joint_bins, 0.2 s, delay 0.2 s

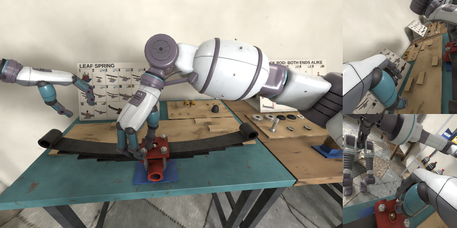R joints 129 31 -79 110 127 -81 -57, 543 53 121, 0 0 -100, -74 68 0, 15, tips 21 40 153, 34 75 155, 9 77 154. L joints -23 106 70 110 116 -46 -20, 718 298 169, 17 -20 -97, -63 73 -26, 57, tips 21 -19 153, 30 -97 155, 6 -96 155. Torso joints 272. Base. Head -4 31. Camera 270 -6 394, 85 -6 -52, -7 -100 0

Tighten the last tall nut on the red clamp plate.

128 128 128 128 128 128 128 8 129 131 127 127 127 127 128 127 127 128 128 128 128 128 128 128 121 128 128 128 128 128 128 128 128 128 128 128 128 128 128 128
